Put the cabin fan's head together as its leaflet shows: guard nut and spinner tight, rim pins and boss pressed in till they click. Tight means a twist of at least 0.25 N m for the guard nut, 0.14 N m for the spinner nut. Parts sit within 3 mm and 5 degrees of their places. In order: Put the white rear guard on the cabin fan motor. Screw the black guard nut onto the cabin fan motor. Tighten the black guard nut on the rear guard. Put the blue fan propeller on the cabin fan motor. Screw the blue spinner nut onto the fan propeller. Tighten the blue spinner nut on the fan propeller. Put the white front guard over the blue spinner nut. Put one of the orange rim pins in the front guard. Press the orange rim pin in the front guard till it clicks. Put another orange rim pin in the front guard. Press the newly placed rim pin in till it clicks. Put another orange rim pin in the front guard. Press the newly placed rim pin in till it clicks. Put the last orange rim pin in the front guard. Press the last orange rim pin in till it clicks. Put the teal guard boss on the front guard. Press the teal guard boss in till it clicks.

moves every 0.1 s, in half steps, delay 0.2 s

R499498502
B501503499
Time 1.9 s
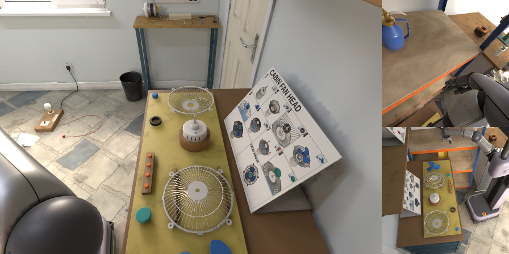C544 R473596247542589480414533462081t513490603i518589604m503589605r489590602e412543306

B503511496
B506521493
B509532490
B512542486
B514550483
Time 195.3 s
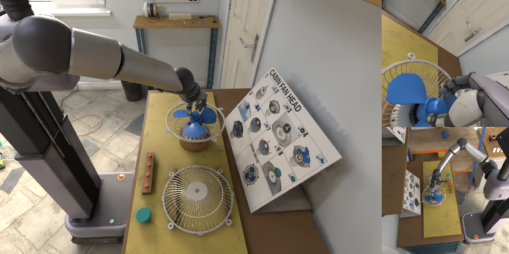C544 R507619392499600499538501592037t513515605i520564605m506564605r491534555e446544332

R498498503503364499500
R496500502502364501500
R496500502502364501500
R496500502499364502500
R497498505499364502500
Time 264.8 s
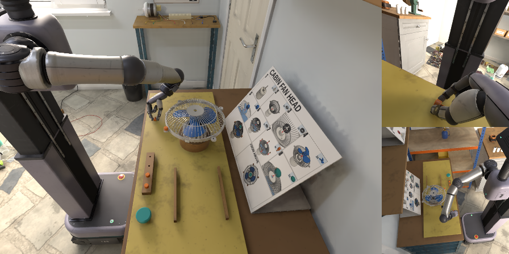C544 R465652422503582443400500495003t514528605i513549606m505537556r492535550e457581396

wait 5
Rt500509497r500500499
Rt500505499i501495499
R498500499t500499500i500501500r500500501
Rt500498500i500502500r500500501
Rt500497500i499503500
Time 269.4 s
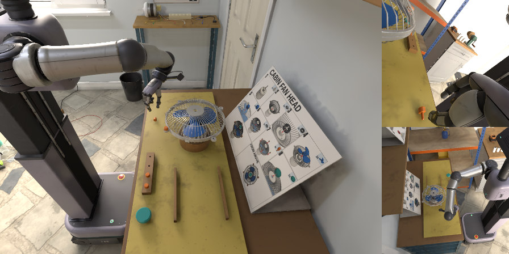C544 R465639423502598480437485424016t513519604i513559605m506536562r492534556e460567391

R499498480542408502500
R499498480543408497500
R499498480542408492500
R499500480542408485500
R499500480543410479500
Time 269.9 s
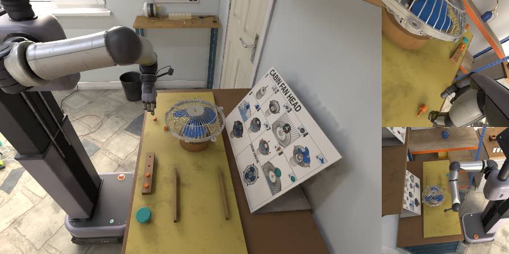C544 R466639420500599513503513401016t513519604i513559605m506536562r492534556e461555378

R499500480542412473500
R499500480544416467500e474492391
R498502482543418461500e469510381
R498508482545420455500e462536373
R497514483545424451500e453558369
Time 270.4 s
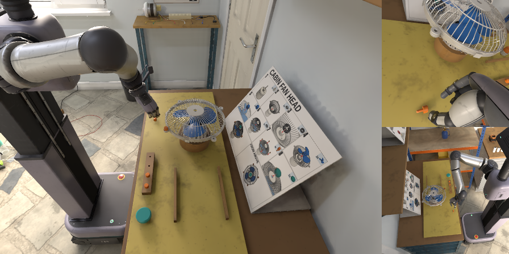C544 R466639416499588547572533439016t513519604i513559605m506536562r492534556e457549351

R497518483542430449500e442578372
R497520486538440451500
R497520486533452455500
R499520487526464462500
R501524488516476472500
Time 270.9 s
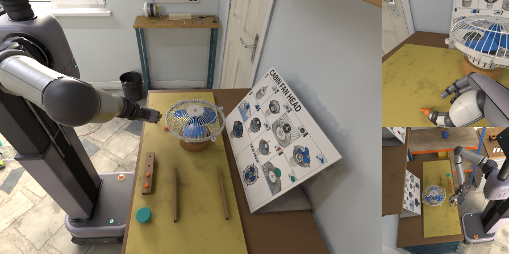C544 R466642413497570571599513492016t513519604i513559605m506536562r492534556e446564326

R502524494508486484500
R501518498
hold
hold
hold
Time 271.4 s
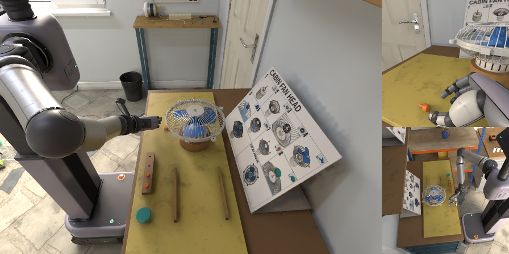C544 R465646412497565576600500504016t513519604i513559605m506536562r492534556e440572320

R499502504
R500504507501502498500
R499506512501504498500
R500508514
R499510516500506500500
R498512518
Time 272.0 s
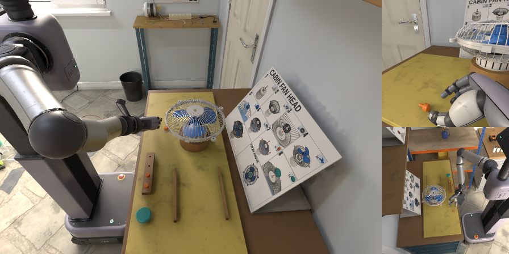C544 R466647413498564576600500503016t513519604i513559605m506536562r492534556e441573321

R499512519500506500500
R499514519
R500514517
R499512516
R499510516
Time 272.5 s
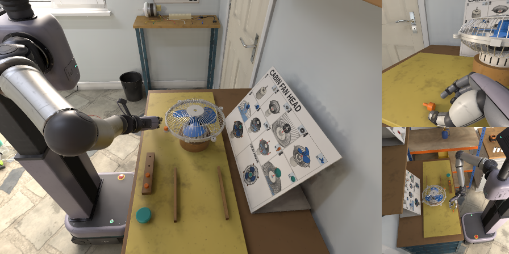C544 R466650416501564577600500499016t513519604i513559605m506536562r492534556e444576325

R497510515
R499508512
R499506509
hold
hold
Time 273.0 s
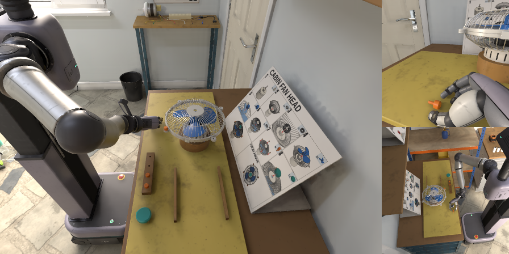C544 R465652419501564577600500499016t513519604i513559605m506536562r492534556e447579328

hold
Rt499500500
hold
R499500504
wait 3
Rt499504500i500496500
hold
Rt499505500i500496500
